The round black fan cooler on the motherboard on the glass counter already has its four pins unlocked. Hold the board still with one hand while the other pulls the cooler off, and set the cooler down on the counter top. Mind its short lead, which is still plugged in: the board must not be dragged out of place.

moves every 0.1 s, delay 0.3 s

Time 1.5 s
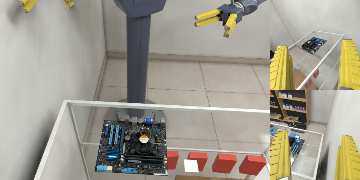C544 R434584426515529406401504485110e495517490 L574618461425511435437512576110e668616569

hold
Re495494506
Re487486515
Re481480522
Re478479524
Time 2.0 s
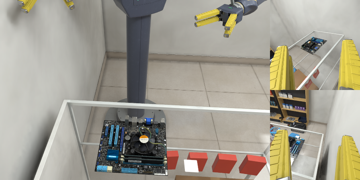C544 R434584426515529406401504485110e495517490 L574618461425511435437512576110e668616569

Re477480525
Re476482525
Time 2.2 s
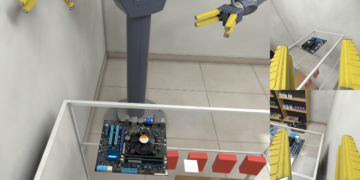C544 R434584426515529405401504485110e490512495 L574618461424511435437513576110e668617569

Re474483525
Re472485525
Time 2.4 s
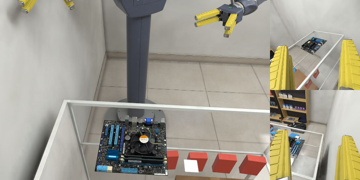C544 R434584426515529405401504485110e488510498 L574618461424511435437513576110e668617569

R501504497502502500500 L499502496
R502511491504504500500e517508489 L497504490502499499500
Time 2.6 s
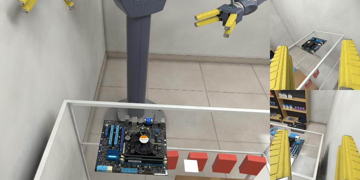C544 R434584426515529405401503485110e480504505 L574618461424511435437513576110e668617569

R505520482507507500500e537519474 L494508482503498498500
R507527475509511500500e547525471 L491511476504497497500
